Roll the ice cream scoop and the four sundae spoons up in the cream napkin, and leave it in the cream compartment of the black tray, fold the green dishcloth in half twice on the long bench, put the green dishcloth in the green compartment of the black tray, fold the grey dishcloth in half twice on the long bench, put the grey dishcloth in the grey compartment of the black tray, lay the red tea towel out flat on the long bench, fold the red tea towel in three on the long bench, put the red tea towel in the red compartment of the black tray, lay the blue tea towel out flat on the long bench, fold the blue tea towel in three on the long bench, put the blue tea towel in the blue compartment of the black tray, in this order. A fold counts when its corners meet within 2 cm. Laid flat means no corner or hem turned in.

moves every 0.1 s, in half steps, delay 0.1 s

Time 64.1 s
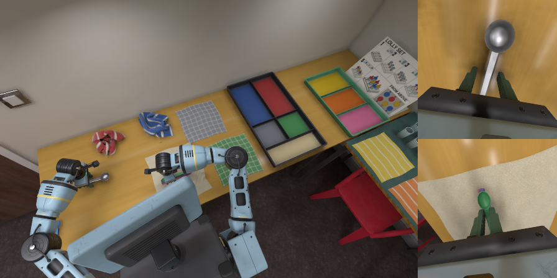C562 R461772335500600500460500592012e537713339 L359780331500600500533500406045e356727254

R500506500
R501506498
R501506498
R501508498
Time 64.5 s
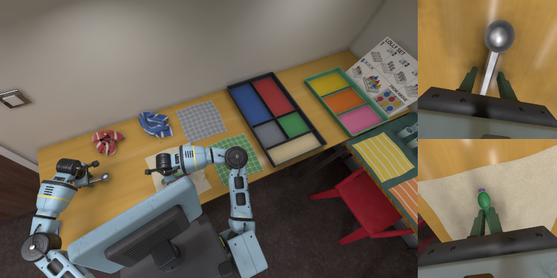C562 R461774335500600500460500592012e538714339 L359780331500600500533500406045e356727254

R501506498
R500506500
R500500500
hold
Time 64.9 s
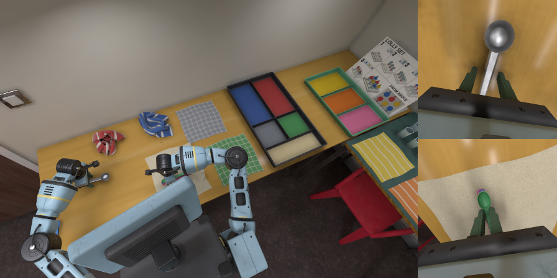C562 R461775335500600500460500592012e538715340 L359780331500600500533500406045e356727254

hold
hold
hold
hold
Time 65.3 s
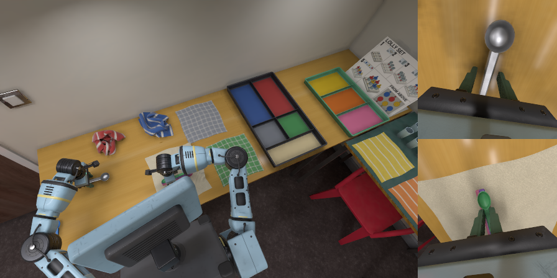C562 R461774335500600500460500592012e538715340 L359780331500600500533500406045e356727254

hold
R500500500500500500514 L500500500500500500460
R500500500500500500512 L500500500500500500460
L500500500500500500460
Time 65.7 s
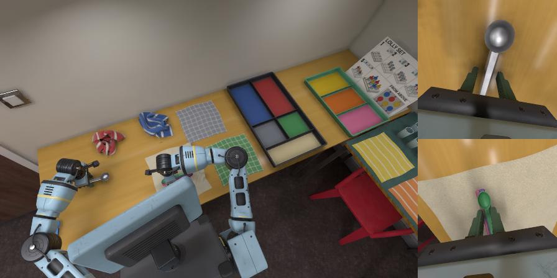C562 R461774335500600500460500592023e538715340 L359780331500600500533500406034e356727254

hold
hold
hold
hold
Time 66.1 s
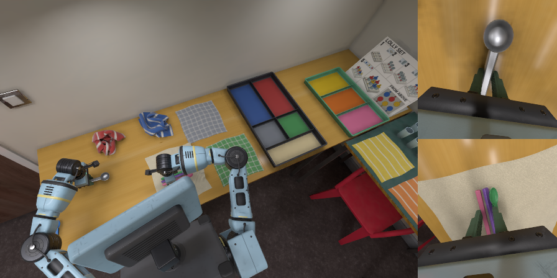C562 R461774335500600500460500592024e538715340 L359780331500600500533500406019e356727254

hold
hold
hold
R500484500 L500482500
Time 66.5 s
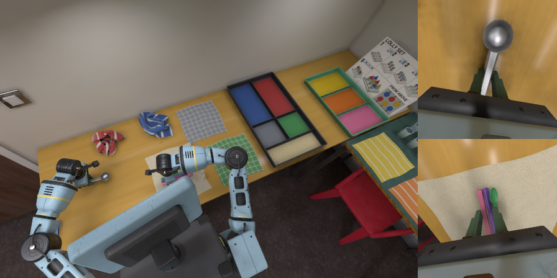C562 R461774335500600500460500592024e538715340 L359780331500600500533500406019e356727254

R502466501500500500505 L504460501
R516450504 L520440499
R535446505 L538434496
R557460509 L561452492500498500500
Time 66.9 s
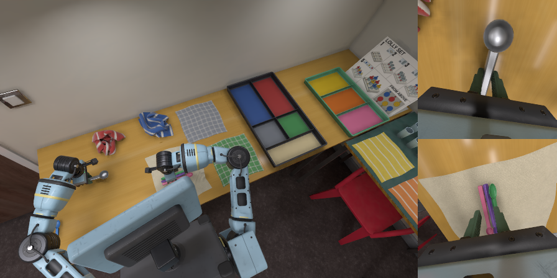C562 R463766335500600500460500592029e539712339 L361771331500600500533500406019e356724254

R570478514 L579478490
R575488516500498500500 L586490488500498500500
R575492516500498500505e578500487 L588490489500498500500
R575492516e575500484 L587492486
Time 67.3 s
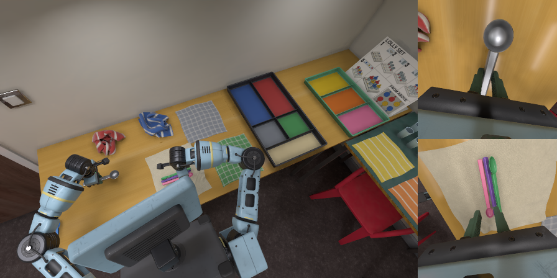C562 R478762338499600501459499591030e553711338 L378765329499600500534500406019e357721255

R574492518500500500503e574504481 L587494486499498497500
R573492517 L589494487501496498500
R574492514500500500503 L591496488500496500500
R574490509 L589496487e525488529
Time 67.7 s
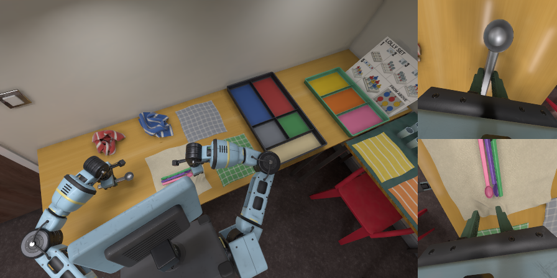C562 R494760342499600501459499591040e569711334 L398764326499600500536501407019e360720258

R572490507 L586496488498498499500e526486527
R561492502 L587496491
R548496499 L591496492501498498500
R537500497 L592500495
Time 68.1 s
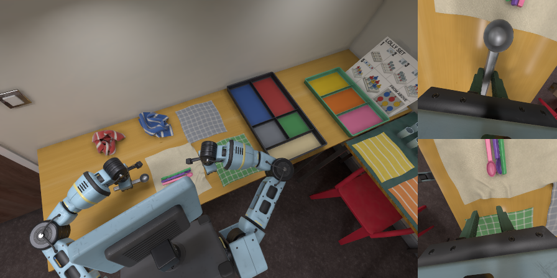C562 R509758343499600501459499591040e583714328 L417764324499600500538500407019e366717265

R536498495 L592504499500498500500
R537498493 L592506499500498500500
R534500494 L592504499500498500500
R534502494 L588504500500498500500
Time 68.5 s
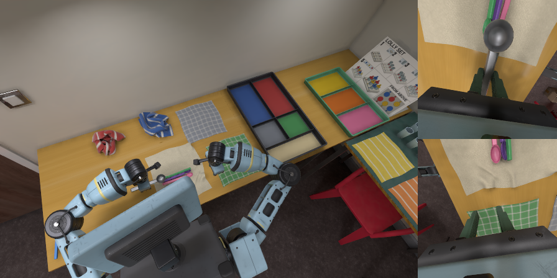C562 R517758342499600501459499591040e590716324 L437764323499600500539500408019e376717274

R534502496 L583506502e555492530
R527500496 L568504501501498498500
R519500496 L551500501
R509500499 L526500499
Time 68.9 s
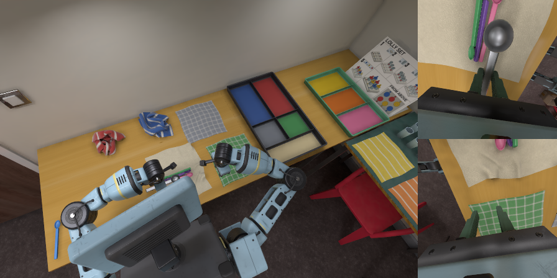C562 R523758341499600501459499591040e596718320 L454765323499600500541500409019e388716281

hold
R500500500 L500500500
hold
L502498501
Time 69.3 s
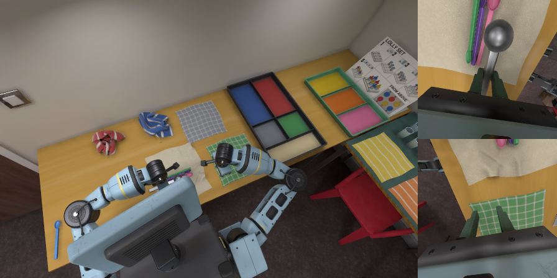C562 R524758341499600501459499591040e597719319 L456765323500600500541500409019e391716282

L509502510
L520504521500502500500
L535508531500504500500
L545512539502504501500
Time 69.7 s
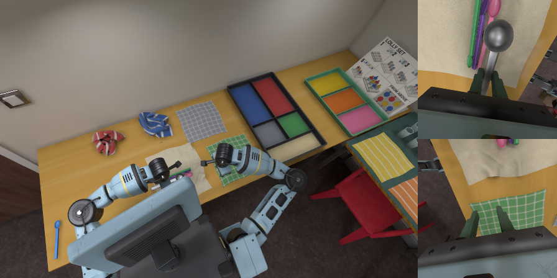C562 R524758341499600501459499591040e597719319 L459766326500600500540500408019e394716284

L546518542502504501500
L539524537500504500500
L524530522
L508530507
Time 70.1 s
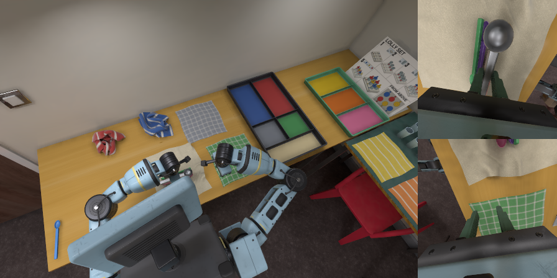C562 R524758341499600501459499591040e597718319 L468771334499600499537499407019e406719288

L500518500
hold
hold
hold
L500502500
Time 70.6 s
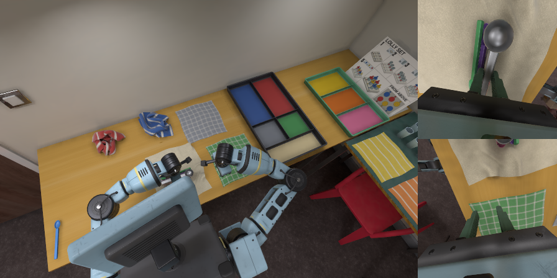C562 R524758341499600501459499591040e597719319 L468774335499600500537500407019e407721289

L500504500
L502506501
L503506499
L503506499
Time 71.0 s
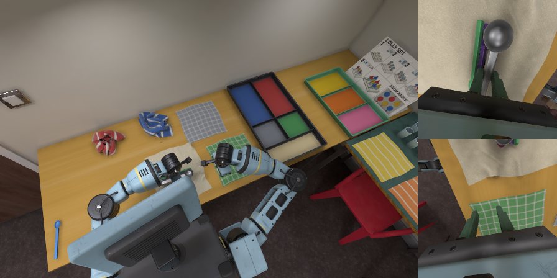C562 R524758341499600501459499591040e597719319 L468775335499600500537500407019e407721289

hold
L500504500
L500504500
L500506500
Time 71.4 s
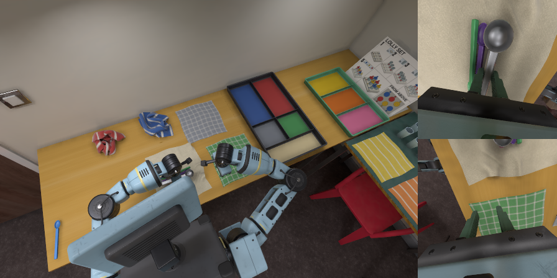C562 R524758341499600501459499591040e597719319 L469776335499600500537500407019e407722289

L500506500
L498506499
L498504499
L500500500
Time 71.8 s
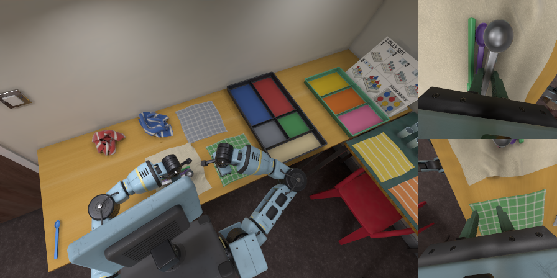C562 R524758341499600501459499591040e597719319 L469777335500600500537500407019e407723289

hold
hold
hold
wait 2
L500500500500500500515
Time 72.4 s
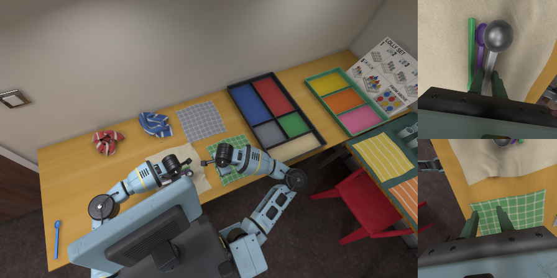C562 R524758341499600501459499591040e597719319 L469777335500600500537500407019e407723289

L500500500500500500511
hold
hold
hold
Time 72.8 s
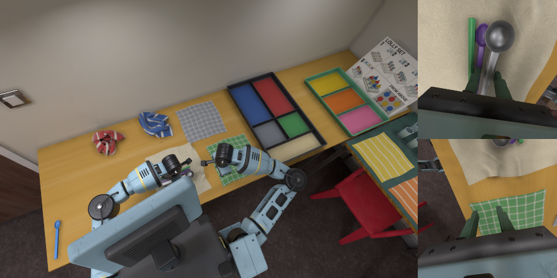C562 R524758341499600501459499591040e597719319 L469777335500600500537500407030e407723289

hold
L498478499
L496456499500502500500
L483440493502506501500
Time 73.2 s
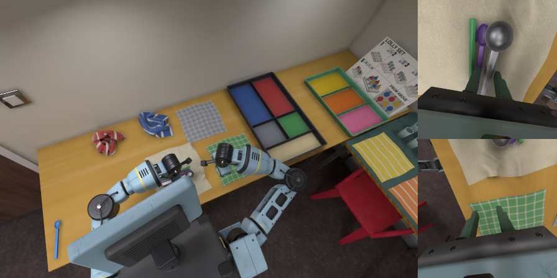C562 R524758341499600501459499591040e597719319 L468774335500600500537500407030e407722289

L466438483500512500500
L440456472500522500500
L419482464500530500500
L408496460498534499500
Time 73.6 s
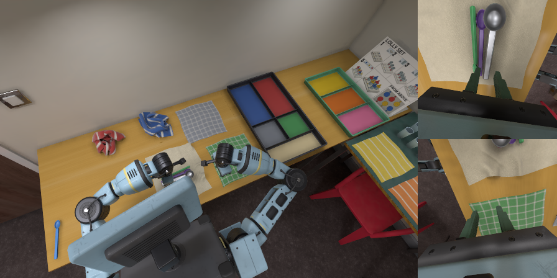C562 R524758341499600501459499591040e597719319 L459764330499600501525501403030e399716286

L407500457498534499500
L414500456499534502500
L419498454499534502500
L417496455498534499500
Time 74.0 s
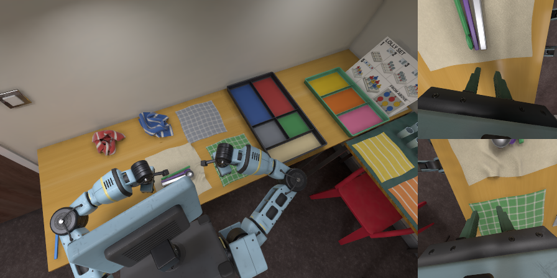C562 R524758341499600501459499591040e597719319 L439763321499600501499501400030e380717276

L414498456498532499505e431502441
L412500457499532502500
L412500457499534502496
L412498455498534499500
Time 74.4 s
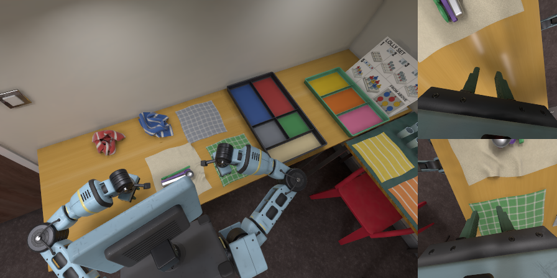C562 R524758341499600501459499591040e597719319 L421763311499600501474501403035e364719263

L410496454498534499500
L412492457499534502500
L415490460499534502500e459502424
L413492460500534500500
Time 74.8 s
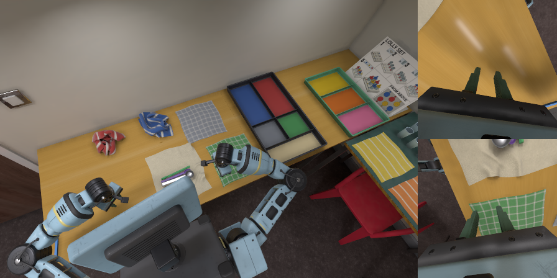C562 R524758341499600501459499591040e597719319 L401762301500600501450501413031e352722247

L410494456500534500505
L410498454499534502500
L410502454499534502500
L409502452499534502497
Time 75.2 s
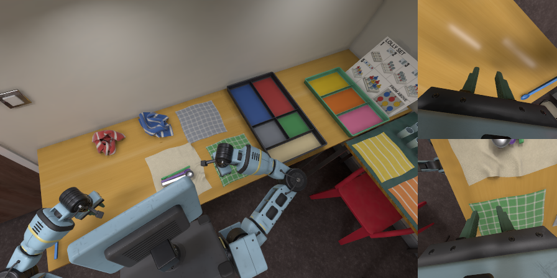C562 R524758341499600501459499591040e597719319 L382761292500600501430501429036e345724229

L412500451499532502500e487504418
L414504451500530500500
L417510455500528500500
L416518452497528501500
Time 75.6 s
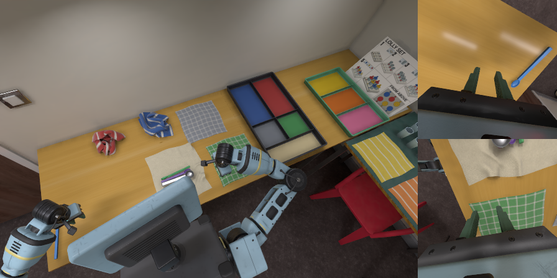C562 R524758341499600501459499591040e597719319 L363761281500600501415501447033e342726211

L416522450499528502500
L418524451500526500500
L422524453500524500500
L434520459499520502500
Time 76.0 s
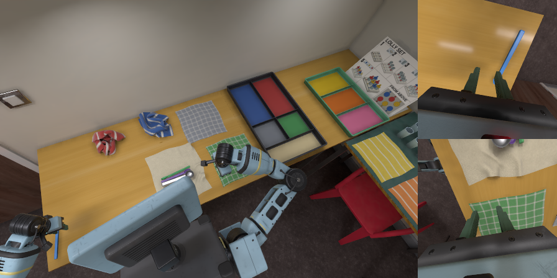C562 R524758341499600501459499591040e597719319 L345766271500600501406501465033e343729197

L451516470499516502500
L473508485
hold
hold
